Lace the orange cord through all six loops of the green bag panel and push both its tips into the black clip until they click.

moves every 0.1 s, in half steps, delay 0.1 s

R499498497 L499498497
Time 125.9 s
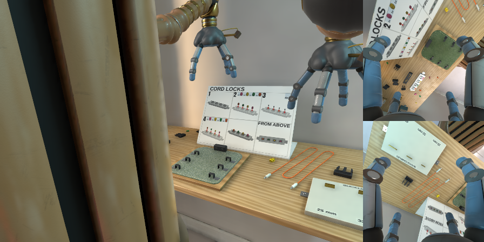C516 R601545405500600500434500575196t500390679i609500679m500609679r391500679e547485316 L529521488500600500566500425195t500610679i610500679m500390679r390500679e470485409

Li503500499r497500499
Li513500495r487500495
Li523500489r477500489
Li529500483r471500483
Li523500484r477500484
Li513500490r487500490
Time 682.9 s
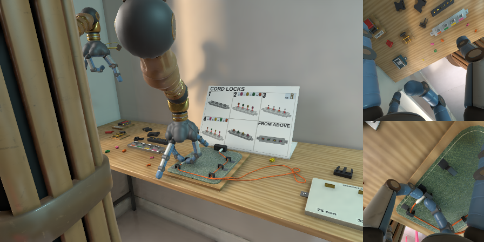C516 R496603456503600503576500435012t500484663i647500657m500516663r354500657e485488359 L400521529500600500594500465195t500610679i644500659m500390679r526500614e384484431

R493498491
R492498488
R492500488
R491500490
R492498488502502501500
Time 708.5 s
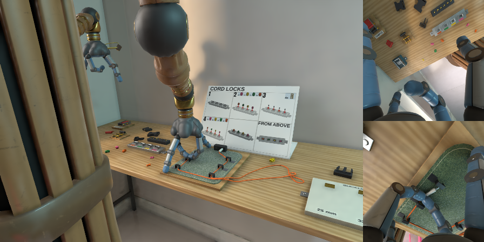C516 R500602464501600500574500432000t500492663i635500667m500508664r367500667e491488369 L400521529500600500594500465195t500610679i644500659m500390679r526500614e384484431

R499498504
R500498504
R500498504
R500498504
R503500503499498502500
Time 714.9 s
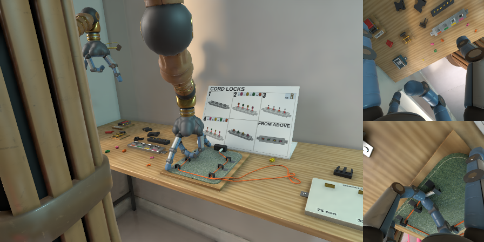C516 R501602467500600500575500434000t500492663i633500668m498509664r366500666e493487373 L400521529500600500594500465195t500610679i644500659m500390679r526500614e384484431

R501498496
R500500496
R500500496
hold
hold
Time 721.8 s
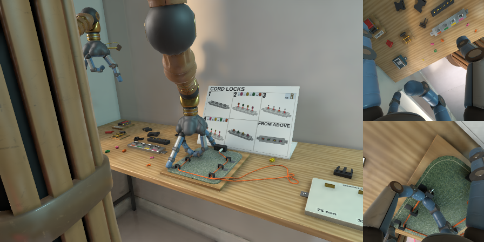C516 R505603470500600500569500427001t500490662i632500668m500511662r361500664e495487376 L400521529500600500594500465195t500610679i644500659m500390679r526500614e384484431

R501498498m500499500
R501500498
Rt500499500m500501500
R501500498500498500500t500498500m500502500
Rt500497500m500503500
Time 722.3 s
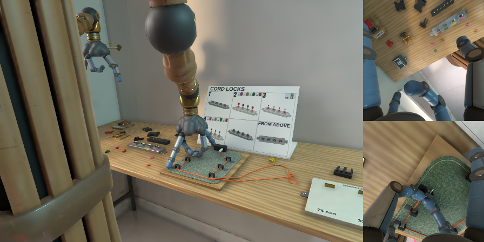C516 R505603470500600500569500428002t500490662i632500668m500511662r361500664e495487376 L400521529500600500594500465195t500610679i644500659m500390679r526500614e384484431

Rt500497500
hold
hold
hold
hold
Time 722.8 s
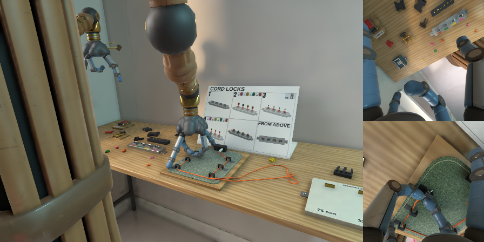C516 R505603470500600500569500428008t500486662i632500668m500514662r361499664e495487376 L400521529500600500594500465195t500610679i644500659m500390679r526500614e384484431

hold
hold
hold
Rr500501500
hold
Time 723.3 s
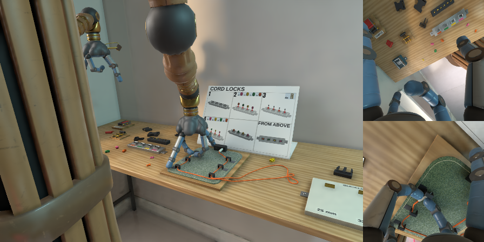C516 R505603470500600500569500428008t500486662i632500668m500514662r361499664e495487376 L400521529500600500594500465195t500610679i644500659m500390679r526500614e384484431

hold
hold
hold
hold
hold
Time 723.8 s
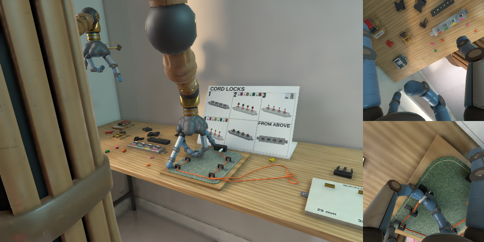C516 R505603470500600500569500428008t500486662i632500668m500514662r361500664e495487376 L400521529500600500594500465195t500610679i644500659m500390679r526500614e384484431

hold
hold
R496498499t500499500m500501500
R494498498t500498500m500502500
R491498494
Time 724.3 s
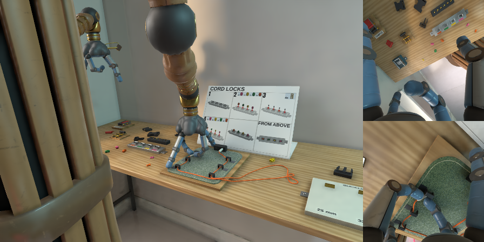C516 R504603470500600500569500428009t500486662i632500668m500514662r362500664e495487376 L400521529500600500594500465195t500610679i644500659m500390679r526500614e384484431

R490498494
R490498492
R490498492r500499500
R491500490t500499500i506500496m500501500r497500497
R491500490503500499500i509500493r495500495
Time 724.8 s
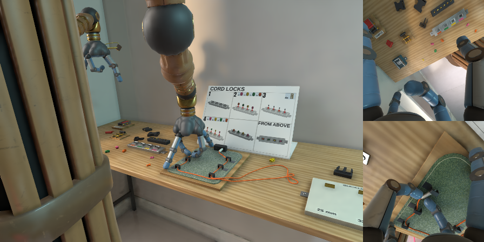C516 R502603468500600500569500428012t500484662i632500668m500516662r362500664e494487374 L400521529500600500594500465195t500610679i644500659m500390679r526500614e384484431

R492500488t500499501i510500492
R492498488i508500494r491500492
R492500488500498500500i505500496m500501501r492500493
R492500488i503500497
R496500490500498500500r497500497
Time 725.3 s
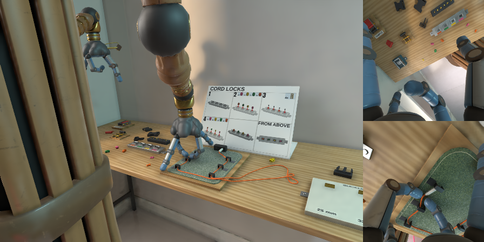C516 R499603466501600501570500429014t500483663i645500659m500517663r358500662e492488371 L400521528500600500594500465195t500610679i644500659m500390679r526500614e384484431

R497500492r495500496
hold
Rr495500496
Rr496500496
Rr498500498
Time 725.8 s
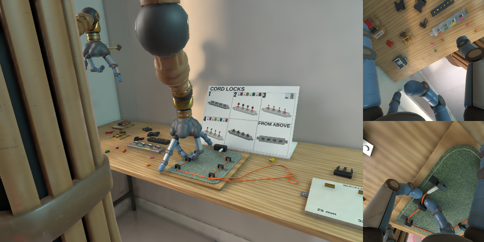C516 R499603465501600501570500429015t500483663i645500658m500517663r356500659e491488370 L400521529500600500594500465195t500610679i644500659m500390679r526500614e384484431

Rt500503500m500497500
Rt500505500m500495500
Rt500505500m500495500
Rt500505500m500495500
Rt500505500m500495500
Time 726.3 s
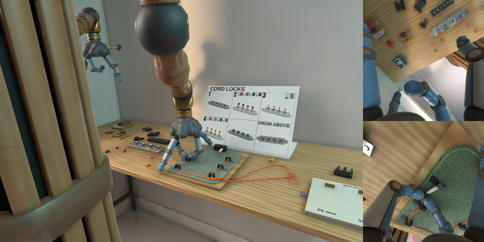C516 R499603465501600501570500429005t500488663i645500657m500513663r354500657e491488370 L400521529500600500594500465195t500610679i644500659m500390679r526500614e384484431

Rt500505500m500495500
Rt500505500m500494500
Rt500505500m500493501
Rt500502499m500498499
Rt500504496i498500502m500494495r503500503
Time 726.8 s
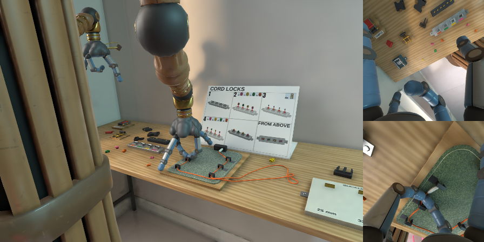C516 R499602465501600501570500429000t500492666i645500657m500508666r354500657e491488370 L400521528500600500594500465195t500610679i644500659m500390679r526500614e384484431

Ri496500504m500494496r507500506
Ri495500504m500494496
Ri493500506
Ri492500506r505500503
Rr505500504
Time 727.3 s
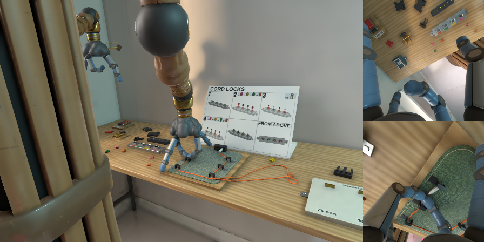C516 R499603465501600501570500429000t500492664i639500663m500508664r360500663e491488370 L400521529500600500594500465195t500610679i644500659m500390679r526500614e384484431

Ri495500504r506500504
hold
hold
R499500497500498500500
R498500499i499500500
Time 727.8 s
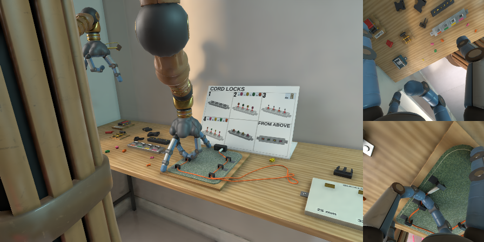C516 R499603465501600501571500429000t500492664i634500667m500508665r366500667e491488370 L400521529500600500594500465195t500610679i644500659m500390679r526500614e384484431

R500500500500496500500
R499498502500494500500i499500501
R499498502500494500500i499500501
R502498501
R504498501
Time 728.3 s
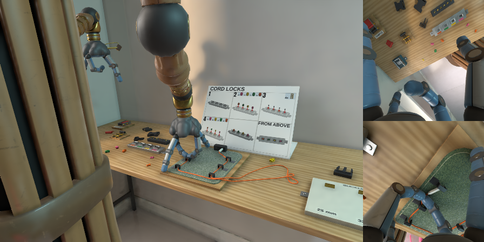C516 R498602465501600501573500432000t500492664i634500667m500508665r367500667e492488371 L400521529500600500594500465195t500610679i644500659m500390679r526500614e384484431

R504498501
R504500501
R506500502499500502500
R506498502
R506500502
